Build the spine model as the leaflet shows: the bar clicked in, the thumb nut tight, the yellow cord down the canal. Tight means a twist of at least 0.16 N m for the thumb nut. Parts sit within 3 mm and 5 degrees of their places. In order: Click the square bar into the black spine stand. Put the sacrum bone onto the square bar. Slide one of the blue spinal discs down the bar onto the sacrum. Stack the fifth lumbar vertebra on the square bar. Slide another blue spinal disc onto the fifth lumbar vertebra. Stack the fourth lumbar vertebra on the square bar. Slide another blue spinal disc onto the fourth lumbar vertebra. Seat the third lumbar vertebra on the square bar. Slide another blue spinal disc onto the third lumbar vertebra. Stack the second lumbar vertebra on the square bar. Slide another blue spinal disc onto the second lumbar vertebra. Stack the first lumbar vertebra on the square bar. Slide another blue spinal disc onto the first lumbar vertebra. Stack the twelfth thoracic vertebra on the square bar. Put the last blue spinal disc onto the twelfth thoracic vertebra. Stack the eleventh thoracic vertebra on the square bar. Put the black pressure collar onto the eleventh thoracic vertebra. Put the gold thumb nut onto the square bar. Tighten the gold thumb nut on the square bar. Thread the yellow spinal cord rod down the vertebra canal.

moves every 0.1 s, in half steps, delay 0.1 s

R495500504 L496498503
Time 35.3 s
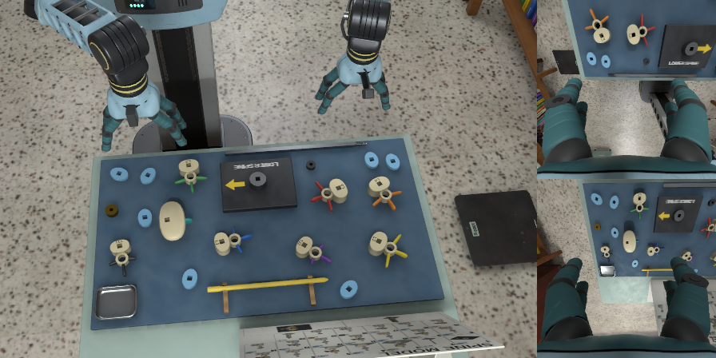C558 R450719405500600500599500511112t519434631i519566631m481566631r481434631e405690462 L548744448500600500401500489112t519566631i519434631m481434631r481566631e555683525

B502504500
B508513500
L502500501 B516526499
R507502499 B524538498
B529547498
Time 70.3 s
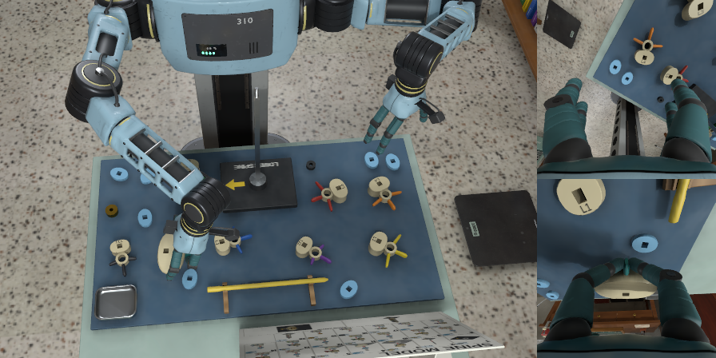C558 R461785381469595499502499400002t519491630i519509631m481551631r481447632e422721433 L573761444500600500424500435112t519566631i519434631m481434631r481566631e607734506

R516420561502572500500
R515426554502580500500
R511428552502584500500
R511428552500584500500
R509428554500584500500
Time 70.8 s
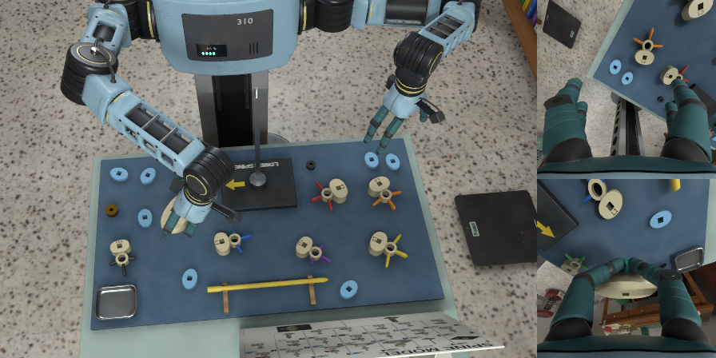C558 R465769393472595513456499410002t519491630i519509631m481551632r481447632e422712436 L573761444500600500424500434112t519566631i519434631m481434631r481566631e607735506

R507426553502584500500
R505424553502584500500t500514494i500479489r500524501e480464517
R505422553502584498500e475460521
R505420553502584500500e471458524
R505418551502584500500e468460528
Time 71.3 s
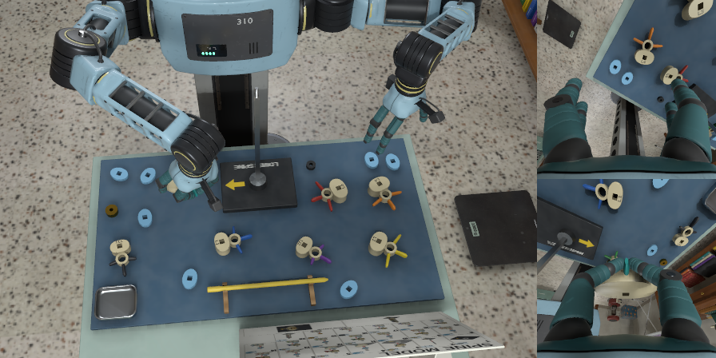C558 R467754403484595525414499450002t519491630i519509631m481551632r481447632e417705439 L573761444500600500424500435112t519566631i519434631m481434631r481566631e607734506

R506416549502582500500e470460528
R506414545502582498500e471460533
R509410540502584498500
R511408536502584498500
R514406530500584500500
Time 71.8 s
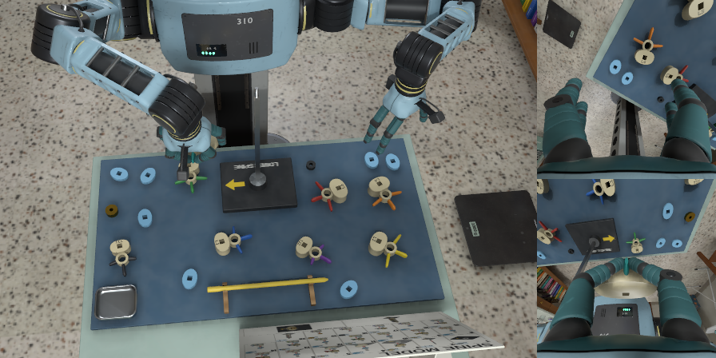C558 R470737413502595530400500506002t519491630i519509631m481551632r481447632e410697445 L573761444500600500424500434112t519566631i519434631m481434631r481566631e607734506

R515408526500582500500
R517408522500582500500
R518406518502582498500
R520406515502582498500e513458540
R523406511500582498500
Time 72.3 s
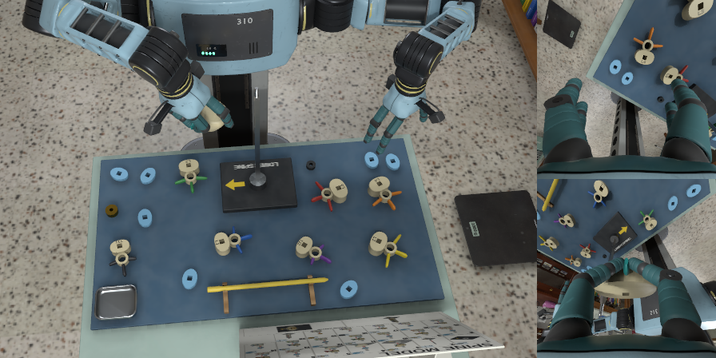C558 R474719417518595524420500560002t519491630i519509631m481551632r481447632e409689453 L573761444500600500424500434112t519566631i519434631m481434631r481566631e607735506

R528410514500582498500
R538414519500582498500
R550432537500576498500t500513494i500480490m500475500r500523501
R565460561500568500500
R565494571500552500500
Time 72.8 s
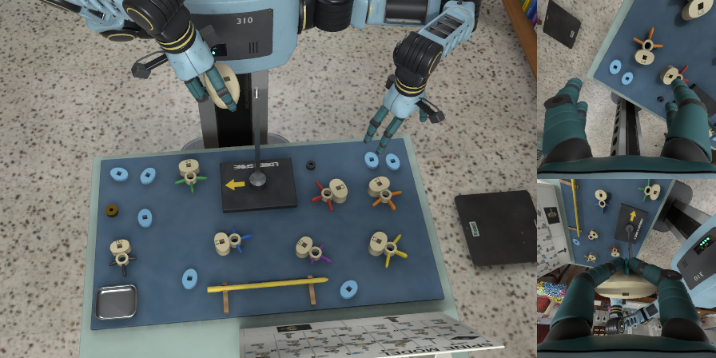C558 R481701420529595510466501594002t519491630i519509631m481551632r481447632e413681462 L573761444500600500424500435112t519566631i519434631m481434631r481566631e607734506

R554522566500532500500e495486526
R532532545e489498509
hold
R501512508
hold
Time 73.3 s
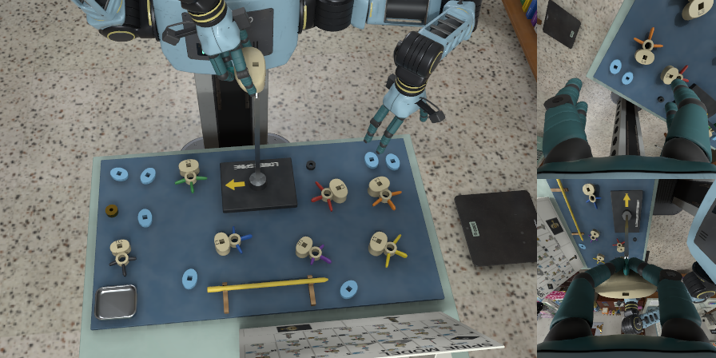C558 R491703431530595502489501599002t519491630i519509631m481551632r481447632e414677467 L573761444500600500424500434112t519566631i519434631m481434631r481566631e607734506

hold
R497498504500500498500
hold
hold
R498502500501498496500
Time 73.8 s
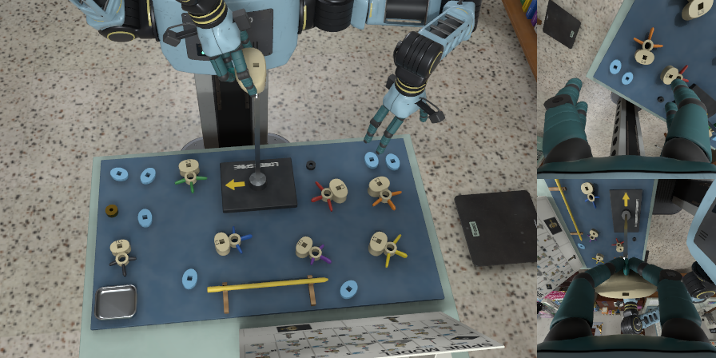C558 R491703431531595503489500599002t519491630i519509631m481551632r481447632e413677467 L573761444500600500424500435112t519566631i519434631m481434631r481566631e607734506

R498504500503496494500
R498506498503494494500
R498508498503494494500
R498518500
R498526502
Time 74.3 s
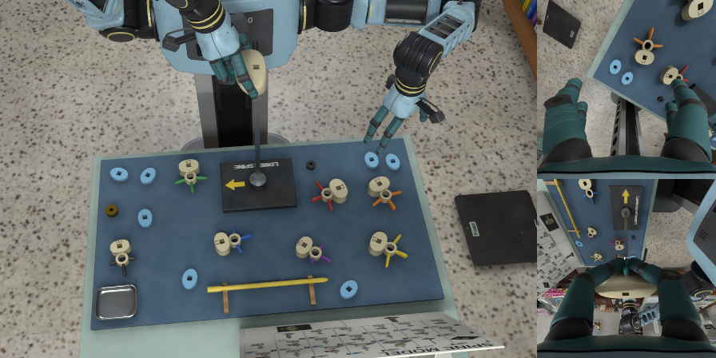C558 R492705430533594505487499599002t519491630i519509631m481551632r481447632e412678466 L573761444500600500424500435112t519566631i519434631m481434631r481566631e607734506

R498534502500500498500t500512495i500481491r500522501
R496536503
R496538501
R496538501
R498544502
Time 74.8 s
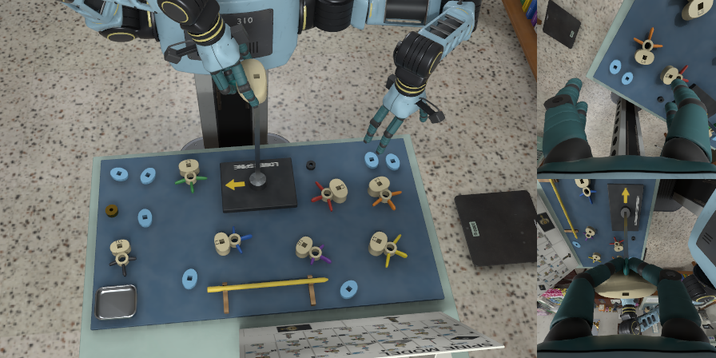C558 R492711430534594506486499599002t519491631i519509631m481551632r481447632e409680465 L573761444500600500424500434112t519566631i519434631m481434631r481566631e607734506

R498554502
R498580502e485508492
R498602500e483512490
R498620502e484514486
R498630502e487518478
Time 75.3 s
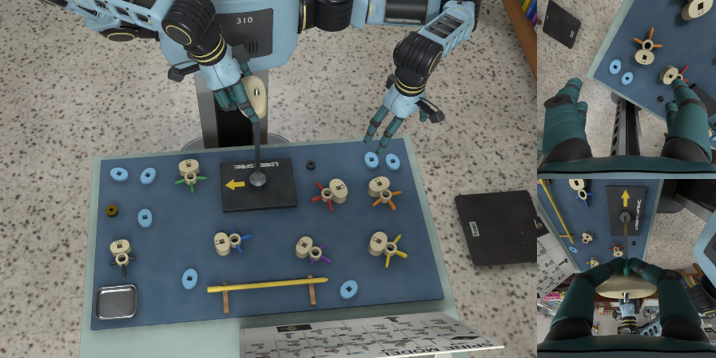C558 R492725430534594506486499599002t519491631i519509631m481551632r481447632e406681463 L573761444500600500424500435112t519566631i519434631m481434631r481566631e607734506

R498632502e493520475
R498634502e500520472
R498634502e506522471
R498634502e514522468
R498634502
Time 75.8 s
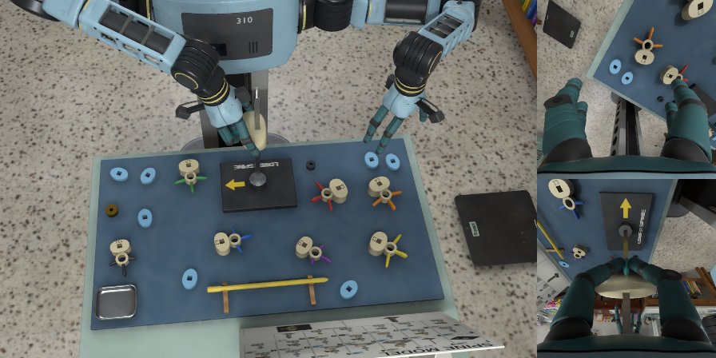C558 R492752430534594506486499599002t519491631i519509631m481551632r481447632e405685458 L573761444500600500424500435112t519566631i519434631m481434631r481566631e607734506

R498630502
R498620502
R498604502t499511495m501476499r501521500
R498578502
R498552502
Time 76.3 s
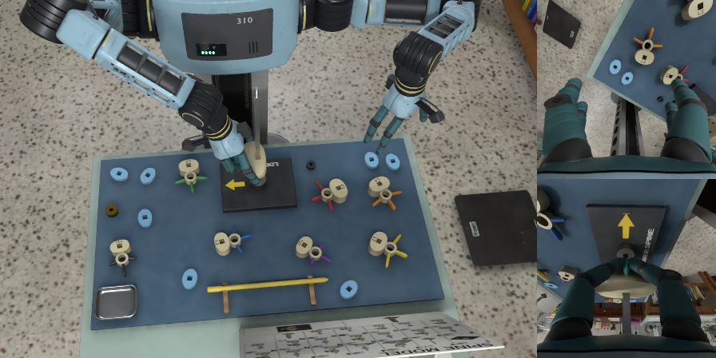C558 R492778430534594506486499599002t519491631i519509631m481551632r481447632e409690451 L573761444500600500424500435112t519566631i519434631m481434631r481566631e607734506

R498528502
hold
hold
hold
Rt500511496i501482492r501521501
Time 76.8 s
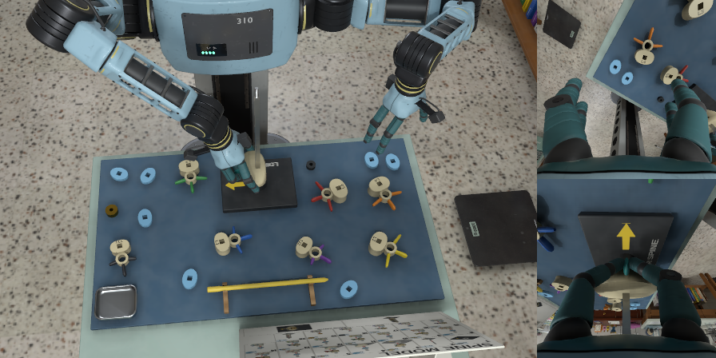C558 R492785430534594506486499599002t518491631i519509631m481551631r481447632e412692449 L573761444500600500424500434112t519566631i519434631m481434631r481566631e607734506

Rt500502500i501491497m501482501r501516502
Rt500482505i500515505m500494503r500505503
Rt500461505i500538505m500508502r500496502
Rt500449500i500553500m500513500r500492500
Rt500465498m500510499r500490499
R498500502t500476494i500529494m500509498r500490498
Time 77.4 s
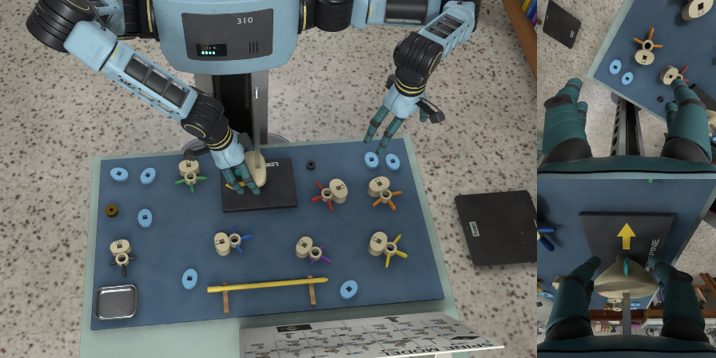C558 R492785430534594506486499599080t518450636i519546636m481559633r481442633e412692449 L573761444500600500424500434112t519566631i519434631m481434631r481566631e607734506

hold
Rm500504499r500497499
R496498501
R478488499
R452476496500498500500
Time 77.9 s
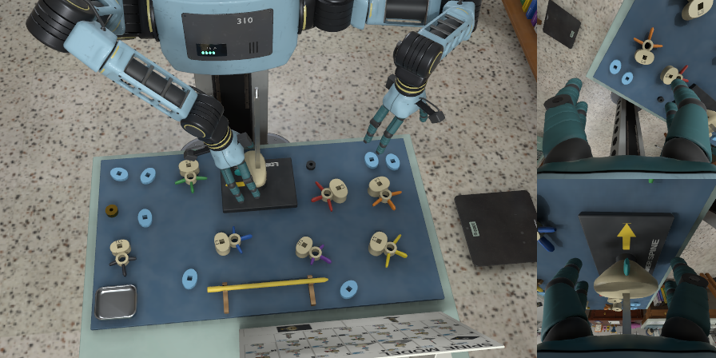C558 R492785430534594506486499599112t518434631i519566631m481566631r481434631e412692449 L573761444500600500424500435112t519566631i519434631m481434631r481566631e607734506

R416472495500492502500
R389476497499480506500e394524520
R379496500496460514500e390550508
R380514504493442521500e400574495
R384530505489430525500e416580491
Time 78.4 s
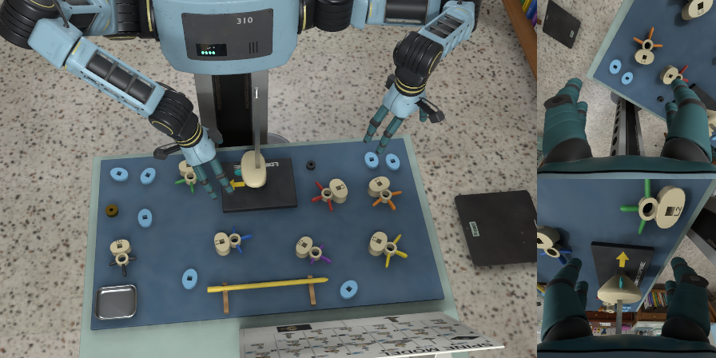C558 R474781430530595509473500596112t518434631i519566631m481566631r481434631e395695452 L573761444500600500424500435112t519566631i519434631m481434631r481566631e607734506

R386536507486424526500e426576496
R386540509485422524500e430568507
R386540511481422524500e431568517
R386540511479424521500e427570531
R390538512477426519500e422574544
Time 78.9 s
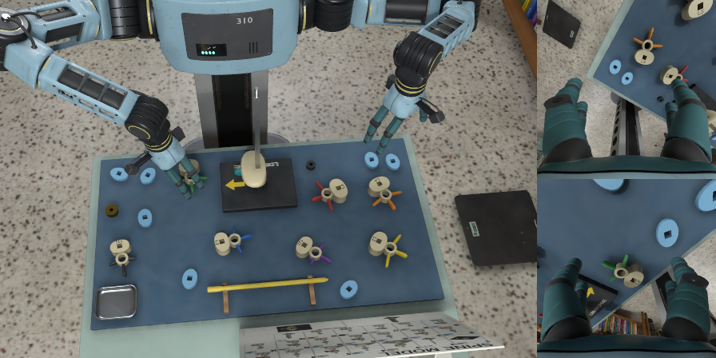C558 R450789431510599509428501570112t518434631i519566631m481566631r481434631e379710453 L573761444500600500424500435112t519566631i519434631m481434631r481566631e607734506

R398536509482442514500e426574553
R414530509487460510500e439564552
R443520507
R469510504
hold
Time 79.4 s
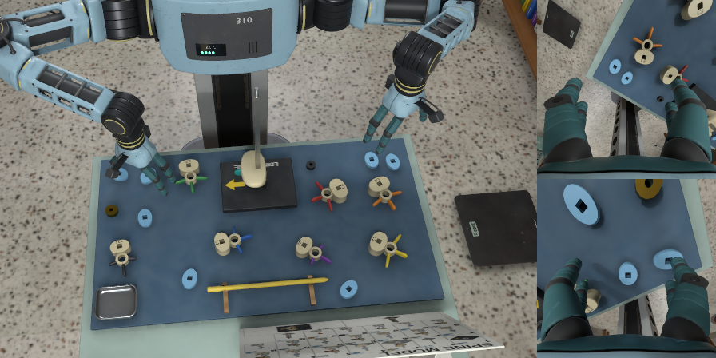C558 R433795433501600500410501543112t518434631i519566631m481566631r481434631e365724463 L572761444500600500424500435112t519566631i519434631m481434631r481566631e607734506

hold
hold
hold
Rt500513500i500488500m500488500r500512500
hold
Rt500512500i500489500m500488500r500511500
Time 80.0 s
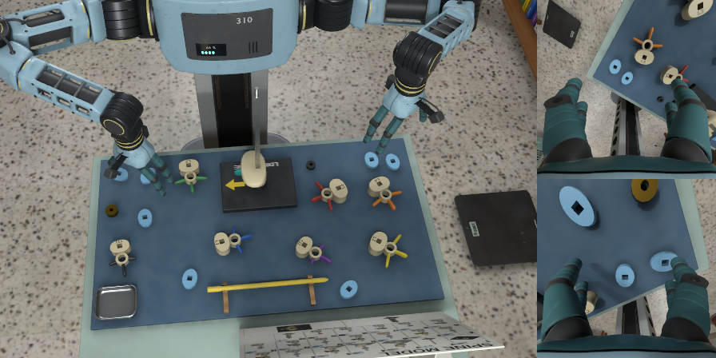C558 R432795432500600500409500542112t518434631i519566631m481566631r481434631e364724464 L573761444500600500424500435112t519566631i519434631m481434631r481566631e607734506

Rt500512500i500490500m500489500r500510500
Rt500512495i500489499m500489499r500510499
Rt500512491i500489497m500489495r500510497
Rt500516483i500489491m500489488r500511491
Rt500515484i500485484m500483482r500515484
